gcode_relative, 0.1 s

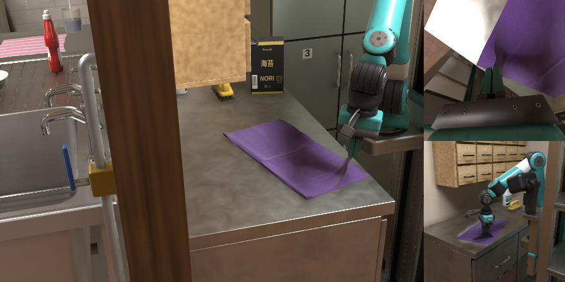R 442 136 71, 7 -6 -100, 84 -54 9, 1. Camera 995 1170 690, -17 -87 -46, -97 22 -5

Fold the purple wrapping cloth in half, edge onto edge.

G91 G1 X4.7 Y-3.0 Z9.0 A0.0 B0.0 C0.0 S0.3
